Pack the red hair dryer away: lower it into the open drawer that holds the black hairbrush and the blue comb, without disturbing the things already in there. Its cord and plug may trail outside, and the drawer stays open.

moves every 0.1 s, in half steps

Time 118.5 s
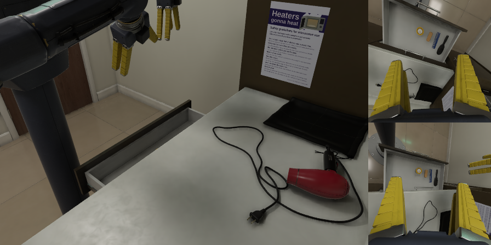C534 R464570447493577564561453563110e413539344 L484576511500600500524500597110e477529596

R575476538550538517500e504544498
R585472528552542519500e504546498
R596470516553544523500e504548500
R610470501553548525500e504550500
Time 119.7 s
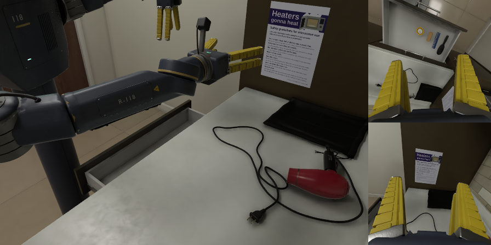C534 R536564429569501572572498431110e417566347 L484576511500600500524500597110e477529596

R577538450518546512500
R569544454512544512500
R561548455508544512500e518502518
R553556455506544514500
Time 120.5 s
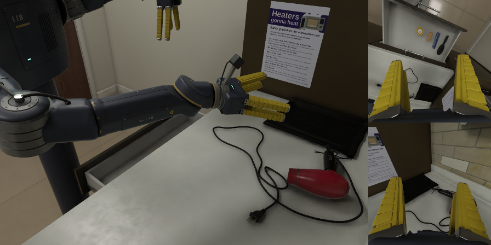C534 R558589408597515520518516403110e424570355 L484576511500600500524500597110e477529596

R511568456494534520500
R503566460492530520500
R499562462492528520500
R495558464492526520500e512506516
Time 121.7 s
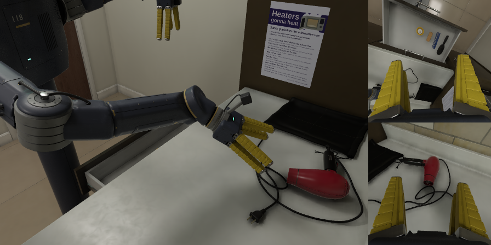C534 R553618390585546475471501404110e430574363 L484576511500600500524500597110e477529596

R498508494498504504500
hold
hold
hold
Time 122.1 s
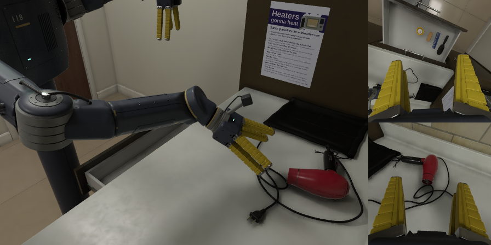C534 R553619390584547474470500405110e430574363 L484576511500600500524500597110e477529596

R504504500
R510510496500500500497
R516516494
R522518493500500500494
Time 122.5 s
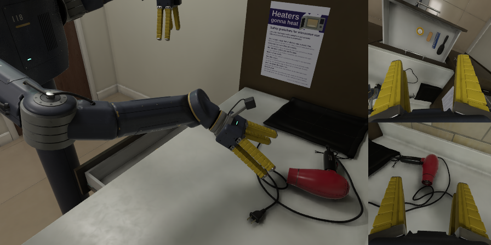C534 R556622389584547474470500405109e431575365 L484576511500600500524500597110e477529596

R526522491500500500504
R530526489500500500497
R532528489
R532526489500500500493
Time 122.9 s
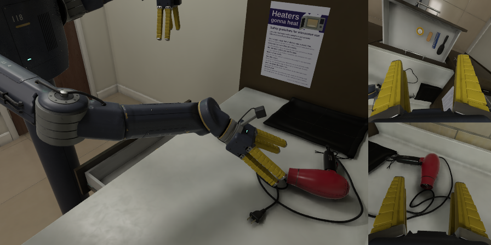C534 R563627386584547474470500405097e434577371 L484576511500600500524500597110e477529596

R532526491
R530524491500500500496
R530522489
R530520489500500500496
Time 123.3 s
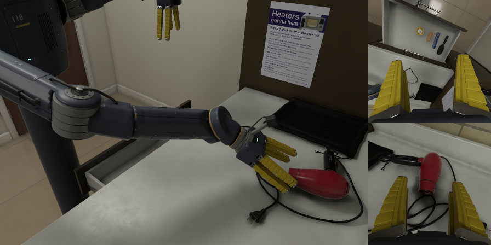C534 R569632384584547474470500405091e439579380 L484576511500600500524500597110e477528596

R530520491
R528520493500500500497
R522516493
R518512494
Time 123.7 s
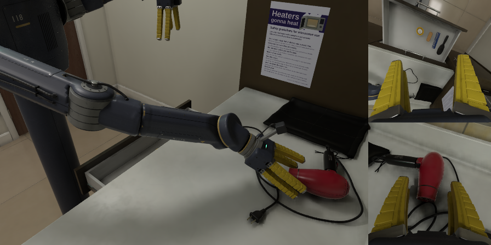C534 R575636383584547474470500405089e443582391 L484576511500600500524500597110e477528596

R514508494
R510506498
R506502498
R502500500498500500503
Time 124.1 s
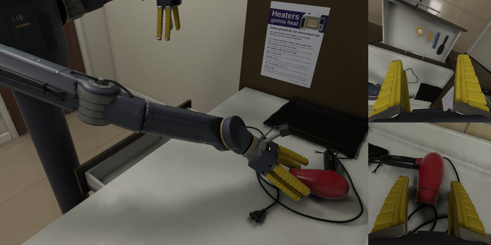C534 R577637382584547474470500405089e445583398 L484576511500600500524500597110e477529596

hold
R500500500500500500460
R500500500500500500460
R500500500500500500460
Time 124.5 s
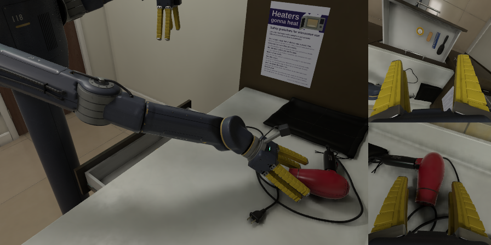C534 R577637382584547474470500405093e445583398 L484576511500600500524500597110e477529596

R500500500500500500460
R500500500500500500460
R500500500500500500460
R500500500500500500460
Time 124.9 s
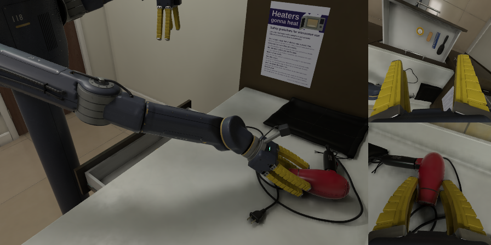C534 R577637382584547474470500405054e445583398 L484576511500600500524500597110e477529596

R500500500500500500460
R500500500500500500460
R500500500500500500490
R500502500500500500490
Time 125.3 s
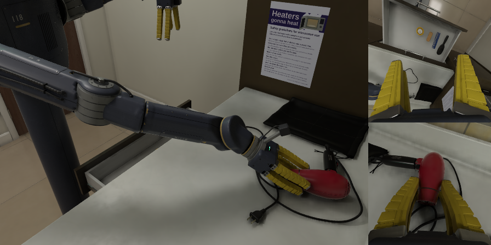C534 R577637382584547474470499405047e445583398 L484576511500600500524500597110e477529596

R500502500500500500490
R500502500502500500490
R500502500502500500490
hold
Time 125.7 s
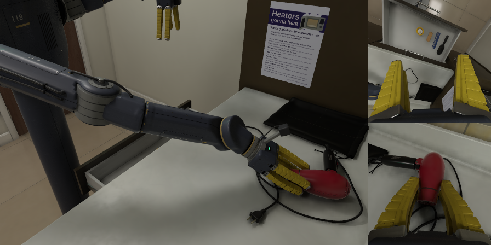C534 R577637382584547474470500405047e445583398 L484576511500600500524500597110e477529596

R500502500500500500490
R500502500500500500490
R500502500500500500490
hold
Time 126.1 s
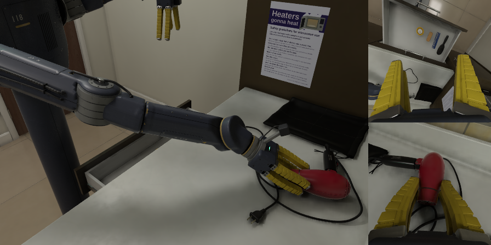C534 R577637382584547473470500405047e445583398 L484576511500600500524500597110e477529596

hold
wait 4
R500498500
R500494500
R498488500
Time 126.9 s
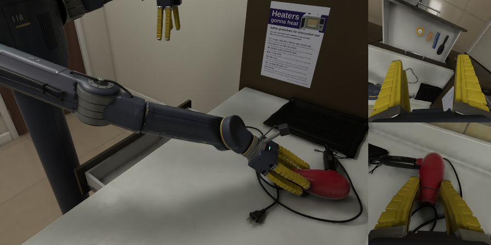C534 R577637382584547473470500405046e445583397 L484576511500600500524500597110e477529596

R496482500
R494478500
R492476502
R488478502500498500490
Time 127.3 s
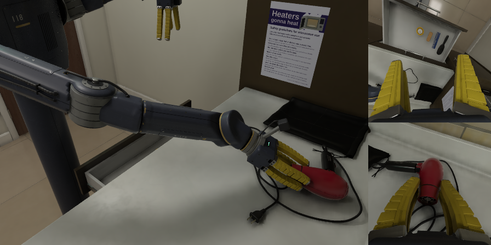C534 R575633382584547473470500405044e443580391 L484576511500600500524500597110e477529596

R484482502500498500490
R480484502500500500490
R478484503500500500490
R476488503
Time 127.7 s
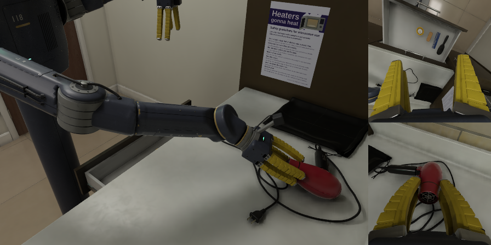C534 R571629383584547474470500405042e440578382 L484576511500600500524500597110e477529596

R476490503500500500490e485490464
R476494505500500500490
R478494505500498500490
R482498502
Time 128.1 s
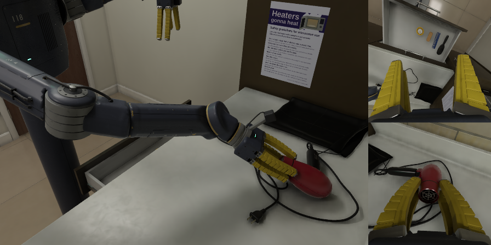C534 R566628383584547474470500405041e437576375 L484576511500600500524500597110e477529596

R488498502
R492498500
hold
hold
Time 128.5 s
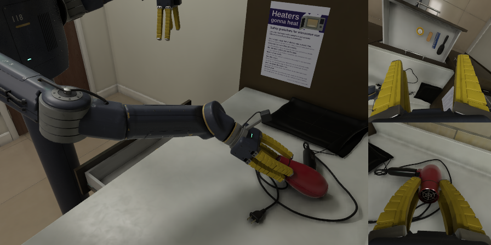C534 R564627383584547474470500404040e435576373 L484576511500600500524500597110e477529596

R500500502
hold
hold
R500500502
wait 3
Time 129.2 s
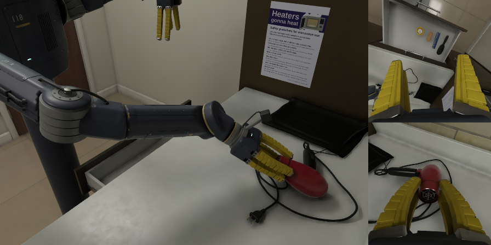C534 R564627384584547474470500404040e436576373 L484576511500600500524500597110e477529596

R496500502
R492500500
R486500498
R482500498
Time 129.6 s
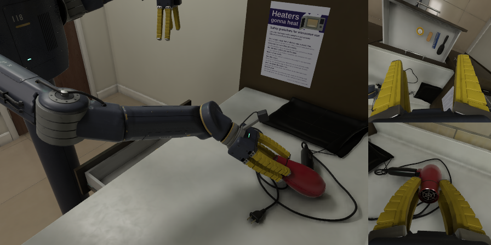C534 R562628384584547474471500404040e434577371 L484576511500600500524500597110e477529596

R478500501
R474500501
R472500501
R470500499
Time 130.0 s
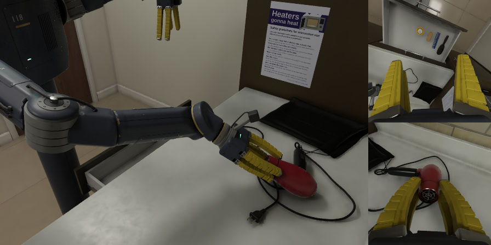C534 R556628384584547474471500404040e431577366 L484576511500600500524500597110e477529596

R468500499
R468500499
R468502501
R468502501
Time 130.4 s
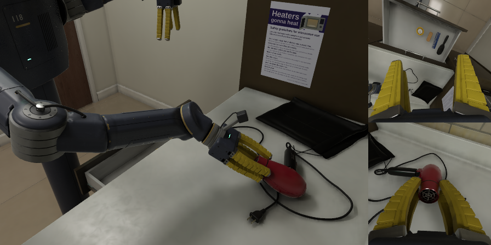C534 R549628384584547474471500404040e426578360 L484576511500600500524500597110e477529596

R468502501
R468500501
R468500501
R468500499
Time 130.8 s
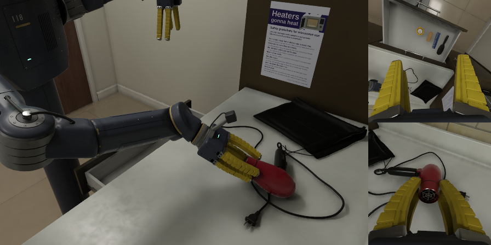C534 R542628384585547474471500404040e422579355 L484576511500600500524500597110e477529596

R472500501e486496484
R474500501
R478500501
R480500500
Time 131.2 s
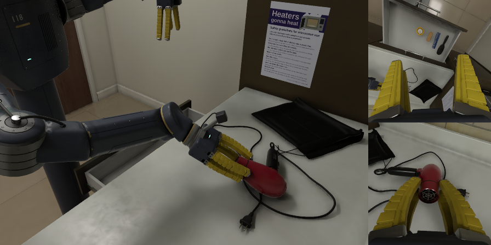C534 R537628384585547474471500404040e419579352 L484576511500600500524500597110e477529596

R486500498
R490500500
R494500500
hold
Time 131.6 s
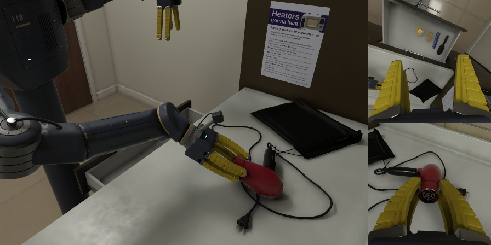C534 R535628384584547474471500404040e417579351 L484576511500600500524500597110e477529596

hold
hold
hold
R498498500
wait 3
R500498500502502500500
R500498500506504498500
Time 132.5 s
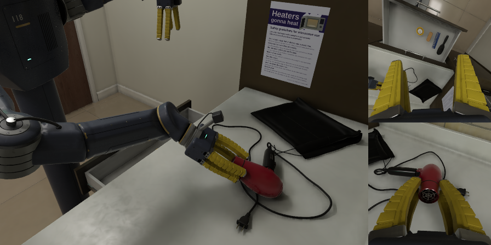C534 R535628384584547474470501405040e417579351 L484576511500600500524500597110e477529596

R500498500510506498500
R502498500514508496500
R502498500516510494500
R502500500518510494500
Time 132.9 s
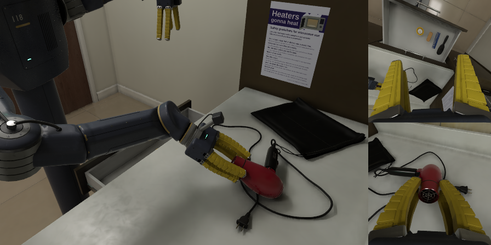C534 R535627384584547473464511407040e417581351 L484576511500600500524500597110e477529596

R502500500518508494500
R502500500516508494500
R502500500516508496500
R502498502516508496500
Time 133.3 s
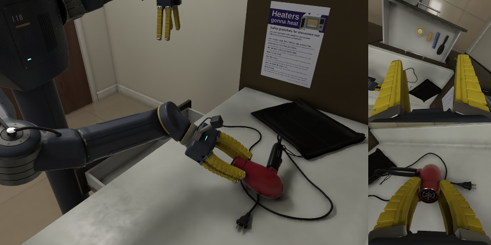C534 R536627384584547473459524412040e416585351 L484576511500600500524500597110e477529596

R502498502512506496500
R500500500508504498500
R500500500
hold
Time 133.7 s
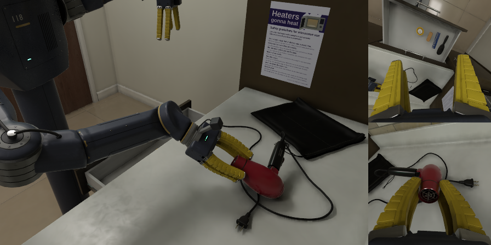C534 R536627384584547473456530415040e416586352 L484576511500600500524500597110e477529596

hold
R498500500
R496500500502500500500
R494500500
R492500500
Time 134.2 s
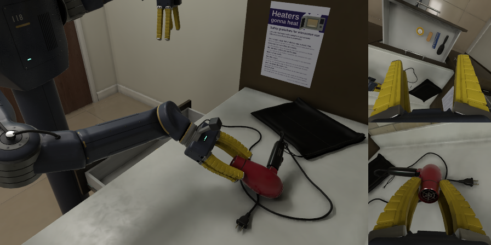C534 R535627384584547474456531415040e415586351 L484576511500600500524500597110e477529596

R488500500
R486500500
R484500498
R482498500
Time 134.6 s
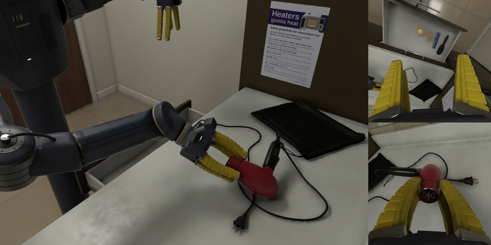C534 R532627384584547474456531416040e413587350 L484576511500600500524500597110e477529596

R480498500
R480500500
R478500501
R476500501
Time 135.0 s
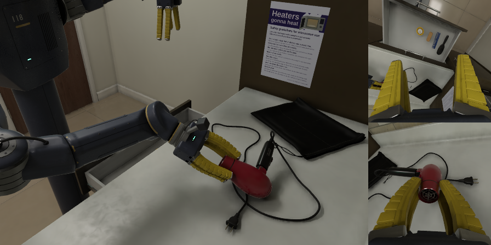C534 R527627384584547474456531416040e410587348 L484576511500600500524500597110e477529596

R474500501
R474500501e486496486
R474500501
R474498501
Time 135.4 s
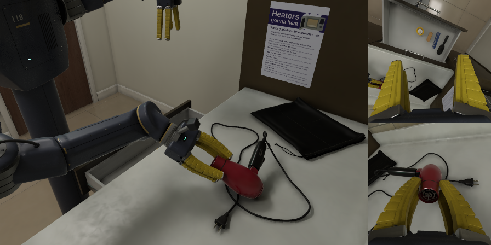C534 R522627384584547474456531416040e407587345 L484576511500600500524500597110e477529596

R472498501
R472500501
R472500501
R474500501
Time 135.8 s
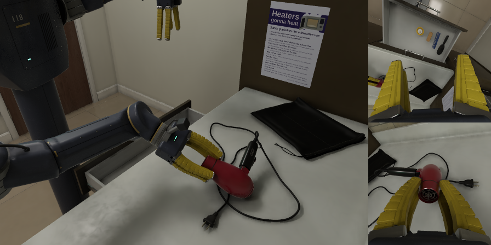C534 R516627384584547474456531416040e403588342 L484576511500600500524500597110e477529596

R474500501
R474500503498498502500
R474500503494496502500
R476502501492496502500
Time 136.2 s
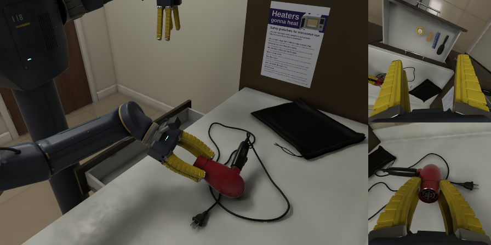C534 R510627385584547474458528414040e400588340 L484576511500600500524500597110e477529596

R476506501490496502500
R478508501490494504500
R480510500488494506500
R480512502488492506500
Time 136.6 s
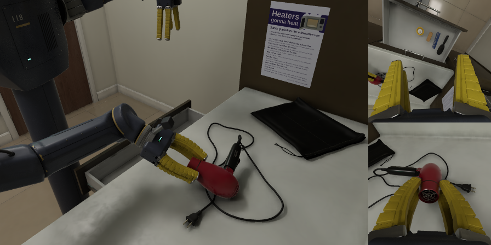C534 R506629385585546473461519410040e397588339 L484576511500600500524500597110e477529596

R482514502486492508500
R484516500486492508500
R486516500488494508500
R488516498488494506500
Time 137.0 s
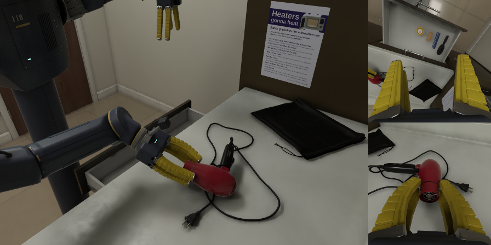C534 R503631385585546474466509406040e396588338 L484576511500600500524500597110e477529596

R492518498490494506500
R494520496490496508500
R496520496492498508500
R500518496494498506500
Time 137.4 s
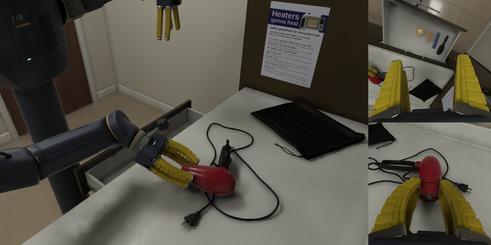C534 R502633385585545474470502405041e396588337 L484576511500600500524500597110e477529596

R502518496
R502518496
R502518498
hold
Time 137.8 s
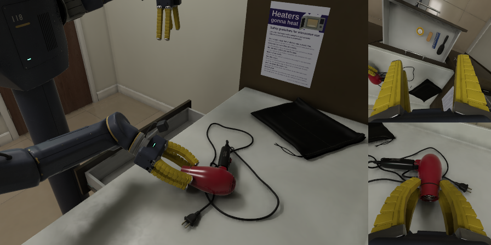C534 R502634385585545474470500405041e396588338 L484576511500600500524500597110e477529596

hold
hold
R504512498502500506500
R504512498502500506525
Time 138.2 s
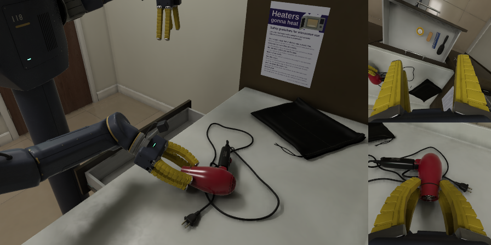C534 R502635385585545474471500404041e396588338 L484576511500600500524500597110e477529596

R504508498
R504508496502500504539
hold
hold
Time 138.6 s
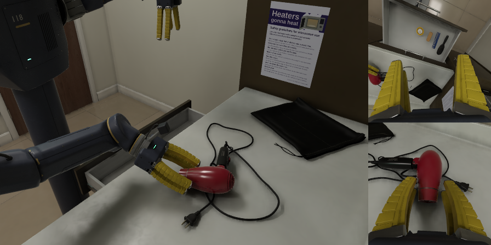C534 R502636385585546474471500404071e396588338 L484576511500600500524500597110e477529596

hold
R500498502
hold
R500496500500500502500
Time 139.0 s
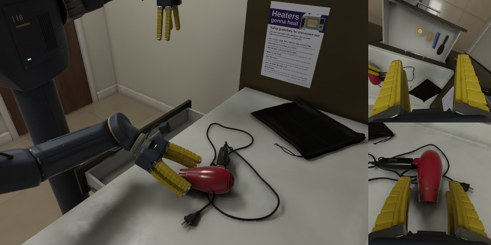C534 R502636385584547474471500404082e396588338 L484576511500600500524500597110e477529596

R498492500500500504500
R498488500502502508505
R498484500504502512500e512470496
R498480500504500516510
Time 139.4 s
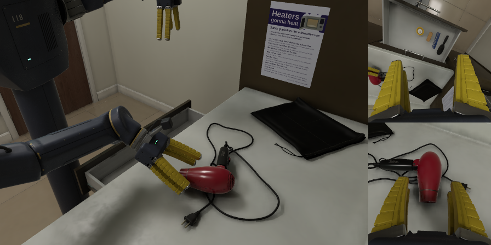C534 R502633385581553474470500405094e397584337 L484576511500600500524500597110e477529596

R498478500506500520500
R498474500509500524505
R500474500509500528500
R500474500509500530507
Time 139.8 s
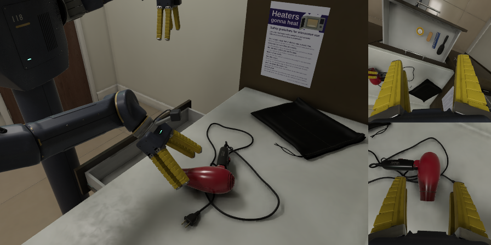C534 R501628385570568478470500405103e401574336 L484576511500600500524500597110e477529596

R500476500509500532500
R502476498511500534506
R504478498511500534500
R506480498511500534500
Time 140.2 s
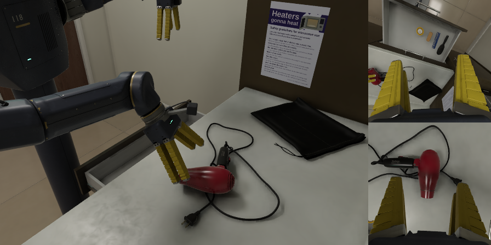C534 R502623385552584484470500405110e406563338 L484576511500600500524500597110e477529596

R506480498511500534500
R508482498511500534500
R508484498511500534500
R510484496511500532500
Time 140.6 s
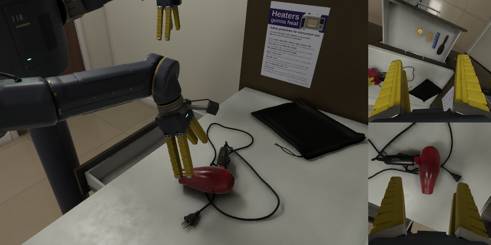C534 R503619384529595491470500404110e413555342 L484576511500600500524500597110e477528596

R510486494509500532500
R512488494509500528500
R512490496509500524500
R512490496507502522500
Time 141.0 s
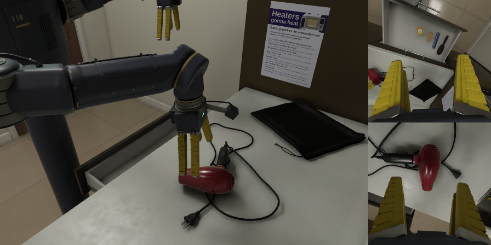C534 R506616383509600498470501404110e420551349 L484576511500600500524500597110e477528596

R512494496504502518500
R510496496502500512500
R506498496502500508500
R504498498
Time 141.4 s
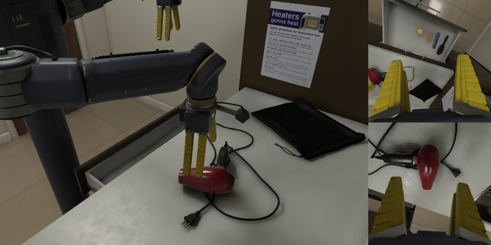C534 R508615382501600500470501405110e425550354 L484576511500600500524500597110e477528596

R502500500500500502500
hold
hold
R500504502500498500500
